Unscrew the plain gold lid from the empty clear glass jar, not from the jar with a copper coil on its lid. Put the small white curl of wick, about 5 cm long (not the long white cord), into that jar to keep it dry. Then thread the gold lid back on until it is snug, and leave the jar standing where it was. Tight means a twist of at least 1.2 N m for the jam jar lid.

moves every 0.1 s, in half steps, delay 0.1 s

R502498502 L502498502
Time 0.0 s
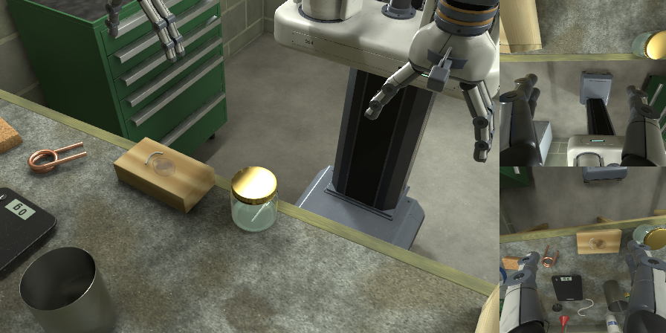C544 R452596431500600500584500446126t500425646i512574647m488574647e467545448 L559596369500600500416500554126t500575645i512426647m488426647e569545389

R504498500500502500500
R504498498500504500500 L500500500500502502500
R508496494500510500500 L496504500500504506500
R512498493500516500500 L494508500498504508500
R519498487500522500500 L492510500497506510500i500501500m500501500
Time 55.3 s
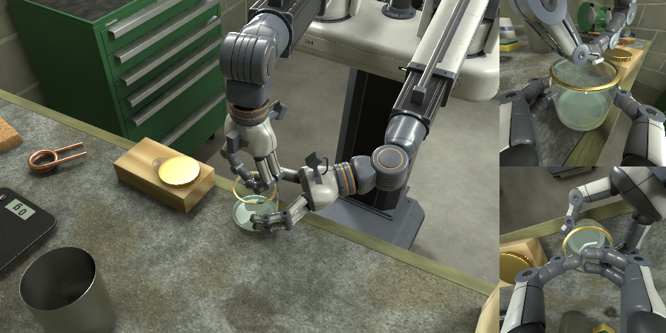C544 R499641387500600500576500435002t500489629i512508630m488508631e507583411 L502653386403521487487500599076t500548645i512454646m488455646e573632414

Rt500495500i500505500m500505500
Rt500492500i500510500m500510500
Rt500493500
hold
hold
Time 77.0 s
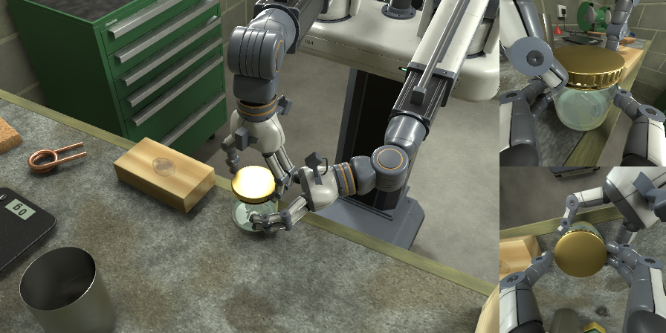C544 R502639386500600500580500440079t500447645i512542647m488544647e509581410 L502653386403521487487500599076t500548645i512454646m488455646e573632414

Rt500501500i500508500
hold
Rt500502500
R500498502
hold
R498500502
R496502502
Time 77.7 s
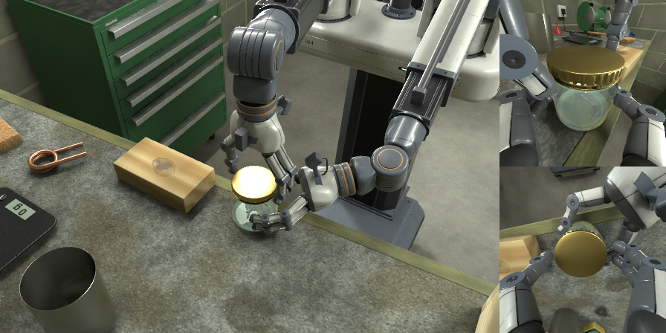C544 R502639386500600500580500440088t500447645i512552647m488552647e509581410 L502653386403521487487500599076t500548645i512454646m488455646e573632414

R496502502
R496502502
hold
hold
hold
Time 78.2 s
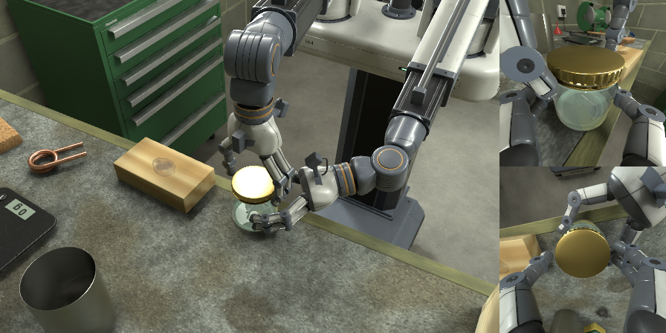C544 R501640386500600500580500440088t500447645i512552647m488552647e508582410 L502653386403521487487500599076t500548645i512454646m488455646e573632414

Rt500505500i500496500m500495500
hold
Ri500496500m500495500
Rt500503500i500496500m500495500
Ri500495500m500495500
Rt500502500m500495500
Rt500503500i500495500m500499500
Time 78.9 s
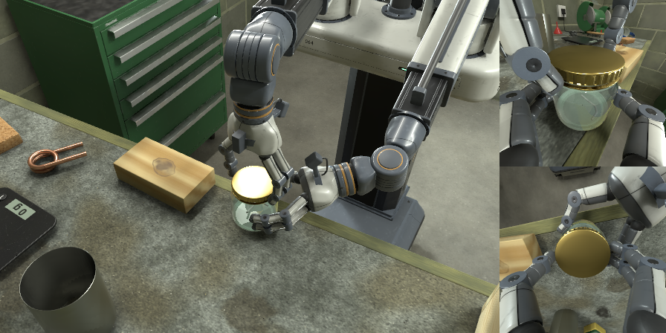C544 R501640386500600500580500440077t500452645i512546647m488545647e508582410 L502653386403521487487500599076t500548645i512454646m488455646e573632414

Rt500499500i500495500
Rt500503500i500497500m500496500
Rt500518499i500487499m500485499
Rt500532495i500477497m500475497
Rt500537492i500472495m500471495
Rt500535492
Rt500537491i500470494m500469494
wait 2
R502496502498504502500
hold
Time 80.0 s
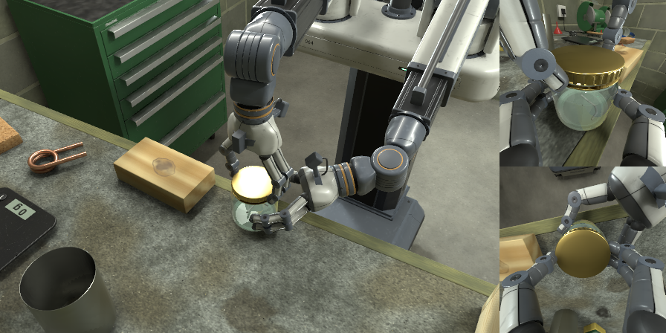C544 R501640386500600500580500440071t500455645i512543647m488544647e508582410 L502653386403521487487500599076t500548645i512454646m488455646e573632414

R500496502500506500500
R500496502500506500500
R500496502500508500500
R502496502500508500500
R500496502500508500500
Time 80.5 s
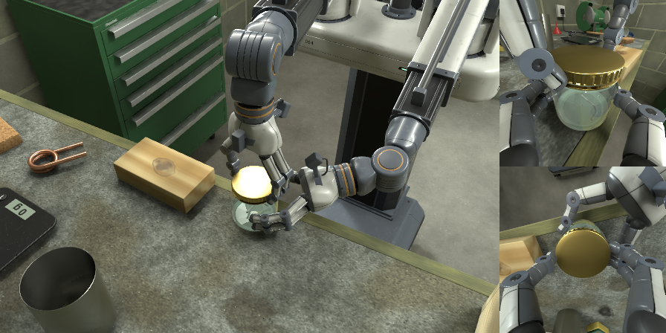C544 R501640386500600500578500437071t500455645i512543647m488544647e509582410 L502653386403521488488500599076t500548645i512454646m488455646e573632414

R500496502500508500500
R500496502500510500500
R500496502500510500500
hold
hold
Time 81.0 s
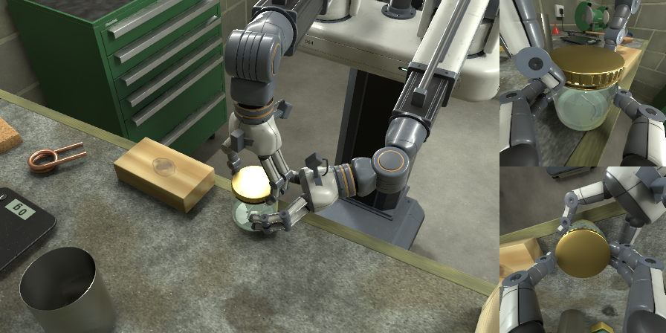C544 R501640386500600500575500434071t500455645i512543647m488544647e509582410 L502653386403521489489500599076t500547645i512454646m488455646e573632413

R502496502500506500500
R502496502500508500500
hold
hold
R500496502500506502500
R500496502498508502500
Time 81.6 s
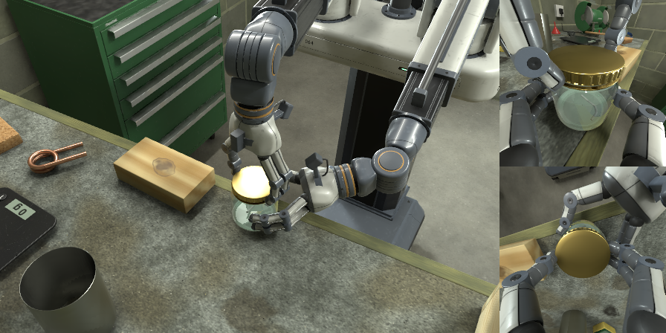C544 R501640386500600500574500433071t500455645i512543647m488544647e509582410 L502653386403521489489500599076t500547645i512454646m488455646e573632413

R500496502498508500500
hold
R500496502500506500500
R500496502500508500500
hold
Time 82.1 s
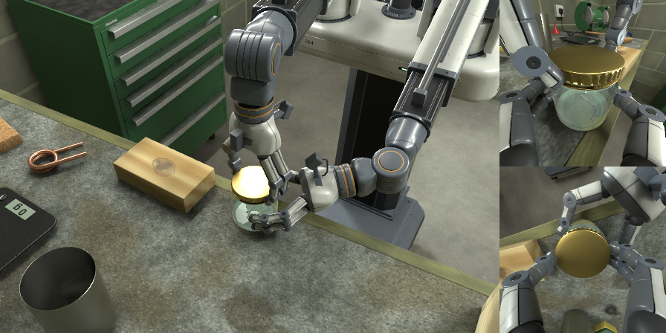C544 R501640386500600499573500432071t500455645i512543647m488544647e509582410 L502653386403521490489500599076t500547645i512454646m488455646e573632413

hold
R500496502500508500500
hold
hold
R502496502500508502500
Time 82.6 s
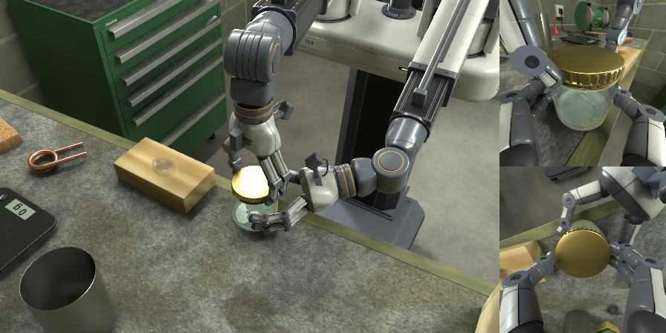C544 R501640386500600500571500430071t500455645i512543647m488544647e508582410 L502653386403521490489500599076t500547645i512454646m488455646e573632413

hold
R500496502500510500500
R500496502500512500500
R500496502500512500500
R502496502500512500500
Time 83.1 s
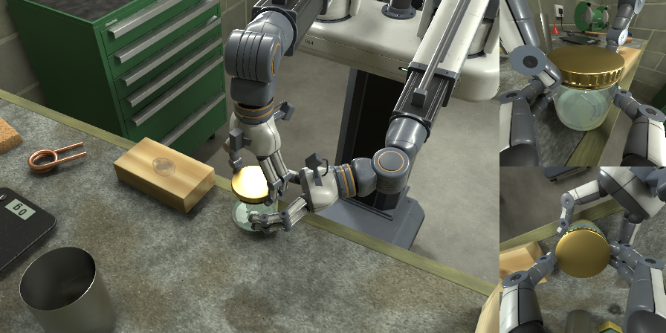C544 R501640386500600500569500428071t500455645i512543647m488544647e509582410 L502653386403521490490500599076t500547645i512454646m488455646e573632413

R502498502500512500500
R500498502500512500500
R500498502500512500500
R500498502500512500500
R500496502500512500500
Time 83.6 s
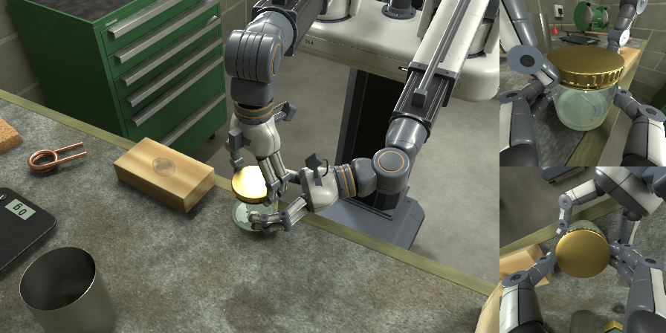C544 R501640386500600500566500425071t500455645i512543647m488544647e509582410 L502653386403521490490500599076t500547645i512454646m488455646e573632413

R500496502500512500500
R500496500500512502500
R500496500500512502500
R500496502498514500500
R500496502498514500500
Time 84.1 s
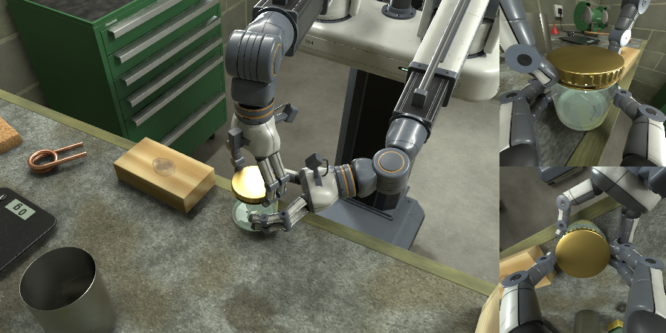C544 R501640386500600500563500422071t500455645i512543647m488544647e509582410 L502653386403521490490500600076t500547645i512454646m488455646e573632412

R500496502500514500500
hold
R500496502500512500500
R500496502500514500500
R500496502500514500500
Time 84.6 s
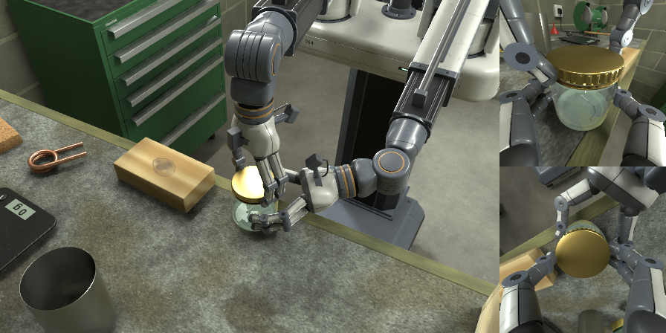C544 R501640386500600500559500419071t500455645i512543647m488544647e509582410 L502653386403521491491500600076t500547645i512454646m488455646e573632412

R500496502500514502500
R500496502500514502500
R500496502500514500500
R500496502500514500500
R500496502500514500500
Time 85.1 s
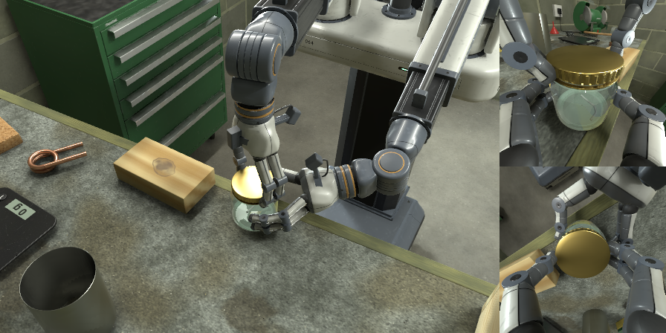C544 R501640386500600500555500416071t500455645i512543647m488544647e509582410 L502653386403521491491500600076t500547645i512454646m488454647e573632412

R500494502500514502500
R498494502500516500500
R498494502500516500500
R500494502500514500500
R500496502500514502500
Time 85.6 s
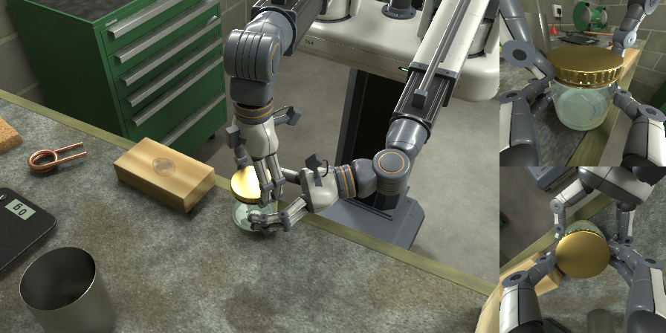C544 R501640386501600500550500414071t500455645i512542647m488544647e508582410 L502652386403521491491500600076t500547645i512454646m488454647e573632412

R500496502500514502500
R500496502500514502500
hold
hold
R500496502500512500500
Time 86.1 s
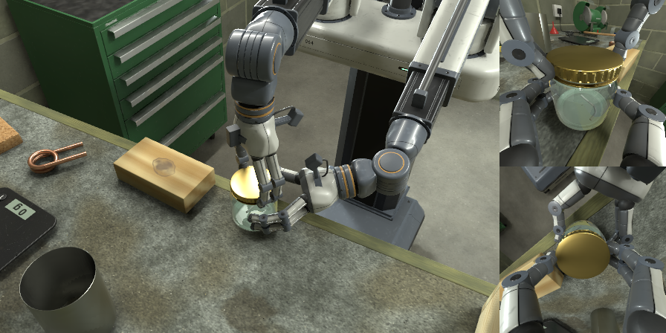C544 R501640386500600500547500412071t500455645i512542646m488544647e509582410 L502652386403521491491500600076t500547645i512454646m488454647e573632412

hold
R500496500500512500500
R500496500500512500500
R500496500500514500500
hold
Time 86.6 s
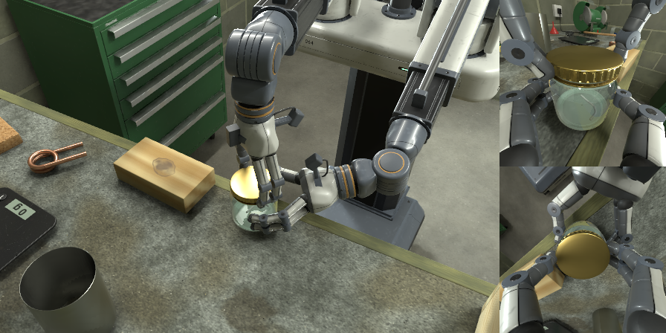C544 R502640386500600500545500411071t500455645i512542647m488544647e509582410 L502652386403521491491500600076t500547645i512454646m488454647e573632412

R500496502500514502500
hold
R500496502500514500500
Ri500473495m500467493
hold
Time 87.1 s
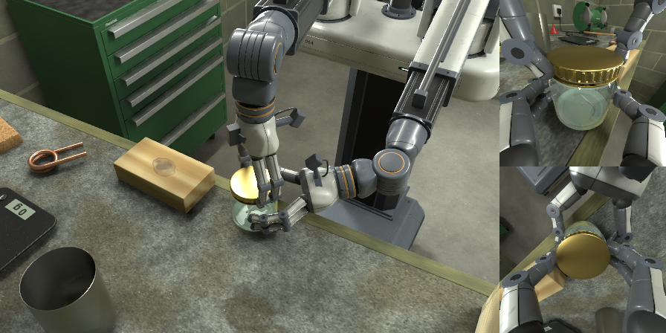C544 R502640386500600500541500409071t500455645i512542647m488545647e509582410 L502652386403521491491500600076t500547645i512454646m488454647e573632412

hold
Rt500519498i500486499m500483499
Rt500499500i500499500m500500501
Rt500498500i500501500m500501500
Rt500498500i500503500m500502500
Rt500497500i500504500m500503500
